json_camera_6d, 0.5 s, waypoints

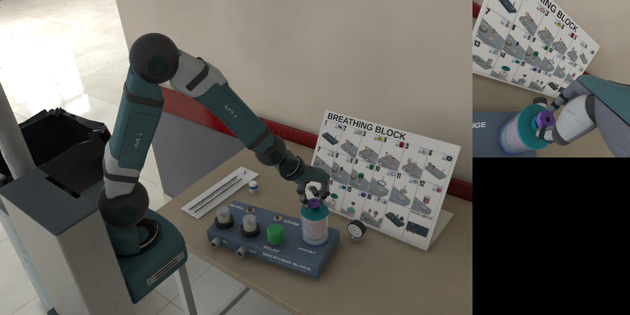R 209 117 1280, 12 83 54, 95 -26 19, 15, tips 13 26 125, 15 66 125, 7 44 70. Base. Camera 996, -12 -83 -54
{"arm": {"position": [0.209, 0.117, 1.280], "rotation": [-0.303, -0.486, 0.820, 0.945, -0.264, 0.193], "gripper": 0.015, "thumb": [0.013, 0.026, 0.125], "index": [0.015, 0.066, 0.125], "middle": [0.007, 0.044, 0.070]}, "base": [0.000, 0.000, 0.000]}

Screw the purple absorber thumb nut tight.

{"arm": {"position": [0.209, 0.117, 1.280], "rotation": [-0.301, -0.485, 0.821, 0.946, -0.263, 0.192], "gripper": 0.015, "thumb": [-0.002, 0.028, 0.125], "index": [0.031, 0.066, 0.125], "middle": [0.007, 0.044, 0.070]}, "base": [0.000, 0.000, 0.000]}
